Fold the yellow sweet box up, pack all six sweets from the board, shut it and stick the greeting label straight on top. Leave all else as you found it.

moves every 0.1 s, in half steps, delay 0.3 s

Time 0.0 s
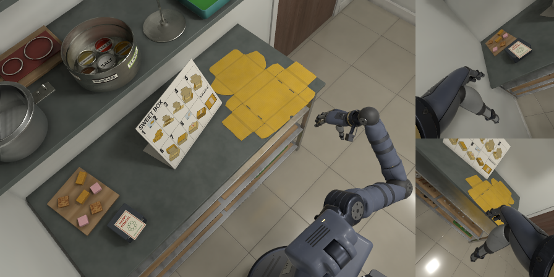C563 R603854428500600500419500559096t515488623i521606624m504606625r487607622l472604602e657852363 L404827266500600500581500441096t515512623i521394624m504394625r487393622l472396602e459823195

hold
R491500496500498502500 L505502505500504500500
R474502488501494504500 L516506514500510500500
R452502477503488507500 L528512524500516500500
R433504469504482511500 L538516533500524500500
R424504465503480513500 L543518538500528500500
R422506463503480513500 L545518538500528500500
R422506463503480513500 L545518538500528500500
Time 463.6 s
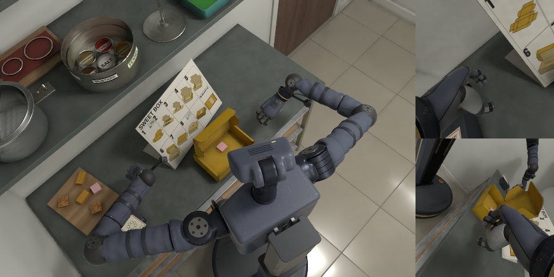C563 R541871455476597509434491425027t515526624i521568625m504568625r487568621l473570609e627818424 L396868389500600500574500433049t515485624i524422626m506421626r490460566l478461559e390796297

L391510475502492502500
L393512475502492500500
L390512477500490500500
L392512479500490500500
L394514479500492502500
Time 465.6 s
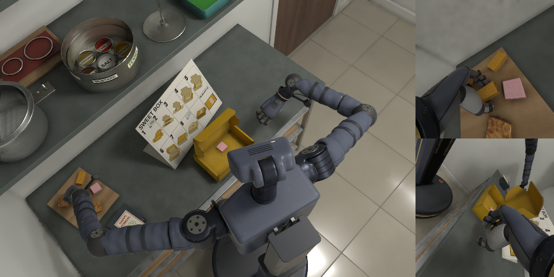C563 R541871455477597509434491425027t515526624i521568625m504568625r487568621l473570609e627818424 L327890376500600500585500448048t515485624i524422626m506421626r490460566l478461559e389802307

Lt500495500m500506500
L500500498i500506500m500506500
Lt500496500i500506500m500506500
Lt500496500i500506500m500506500
Lt500496500i500506500m500506500
Lt500496500i500506500m500506500
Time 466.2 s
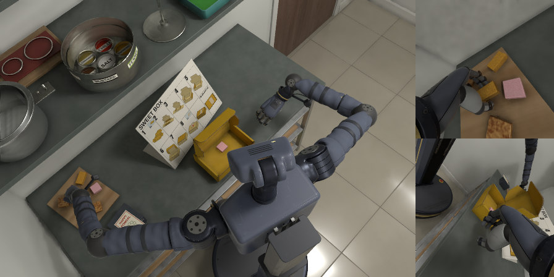C563 R541871455476597509434491425027t515526624i521568625m504568625r487568621l473570609e627818424 L327890376500600500585500448036t515480624i524429626m506429626r490460566l478461559e389802307

Lt499500500i500502500m500501500
Lt500495499i499502499m500502499r500500499
Lt501491498i499503498m500503498r500500497l500500497
Li499503499l501500497
Lt501491498i499505499m500505498r500500497
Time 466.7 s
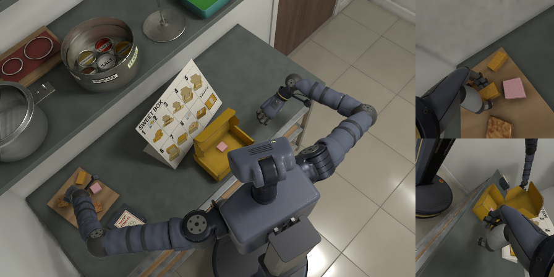C563 R541871455476597509434491425027t515526624i521568625m504568625r487568621l473570609e627818424 L327890376500600500585500448030t515478625i524434626m507434626r490460566l478461559e389802307

Lt500492499r500500497l501499498
Ll500500498
L500500502i500505499m499504499r500500497l500500498
L500498502l500500498
L500490500
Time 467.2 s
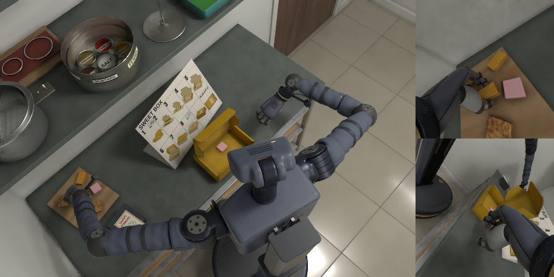C563 R541871455476597509434491425027t515526624i521568625m504568625r487568621l473570609e627818424 L327890376500600500585500448028t515477624i523434625m507434625r490460561l479460555e389802307

L500480500r500499498l500499499
L500468500
L505456503e502480482
L527446506500502500500i499504499r500498499l500499499
L552444507500504500500
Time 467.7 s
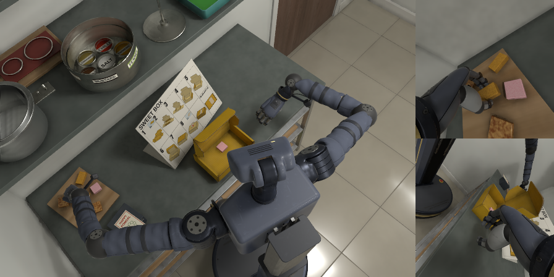C563 R541871455477597509434491425027t515526624i521568625m504568625r487568621l473570609e627818424 L327886376500600500585500448028t515477625i524435625m506434625r490459558l478459553e389800305

L570450509500506500500
L581460513500506498500
L594476520500508498500
L602486522500508500500
L606490523500508500500
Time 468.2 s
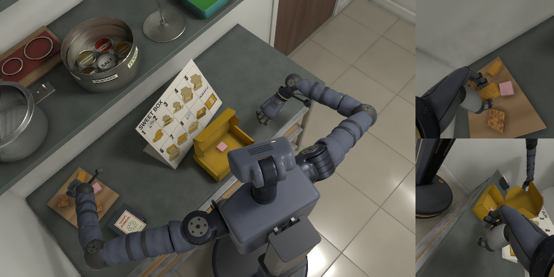C563 R541871455477597509434491425027t515526624i521568625m504568625r487568621l473570609e627818424 L341873378500600500583500445028t515477625i524434626m506434625r490457557l478458552e391796295

L606490523498508498500
L606490523498510498500e497494503
L605492524500510498500
L607492525500508498500
L608492521498508500500
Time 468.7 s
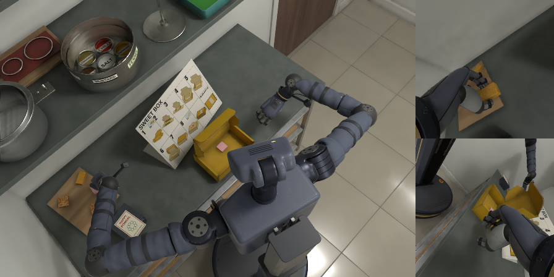C563 R541870455477597509434491425027t515526624i521568625m504568625r487568621l473570609e627818424 L369870384500600500579500438028t515477625i524434625m506434625r490457557l478458552e392796292

Re502500500 L609492517498510500500e491494531
L610496511500510498500
L609498509500508500500
L609500507500508500500
L610500511500508498500e491500570
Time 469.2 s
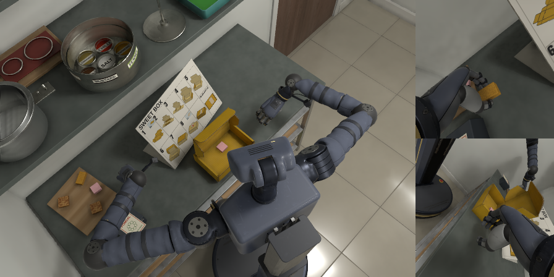C563 R541871455477597509434491425027t515526624i521568625m504568625r487568621l473570609e627818424 L398868389500600500573500432028t515477625i524434626m506434625r490457557l478458552e390795299

L608498511498508498500
L608498511498510500500
L611500509500510500500e506508606
L609500505
L609502499
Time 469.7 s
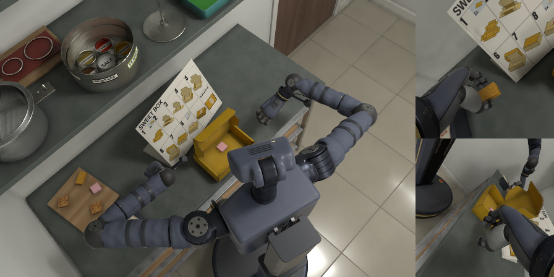C563 R541871455477597509434491425027t515526624i521568625m504568625r487568621l473570609e627817424 L431867391500600500567500426028t515477625i524434625m506434625r490457557l478458552e389796318

L610506493498496500500
L611508489498494500500e559540637
L611506489500494498500e577526639
L610506493500494498500e595506639
L602506511498496500500e607480629
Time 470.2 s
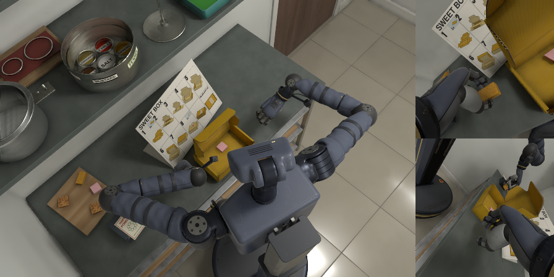C563 R541871455477597509434491425027t515526624i521568625m504568625r487568621l473570609e627818424 L457868390500600500568500427028t515477625i524434625m506434625r490457557l478458552e398804352

R500500500 L591504536e605474604
L578504557500500502500
L561502570503500503500e568498547
L534506571507502506500
L511516564510504508500
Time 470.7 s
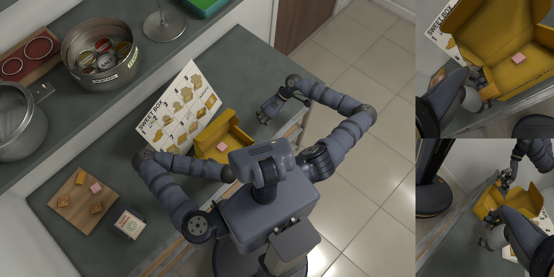C563 R541871455477597509434491425027t515526624i521568625m504568625r487568621l473570609e627819424 L483870396499600500570501429028t515477625i524434625m506434625r490457557l478458552e424803382

L493530550510502508500
L484536537512500511500
L479538530512502511500
L480536528512502511500e506526499
L480534524516500514500
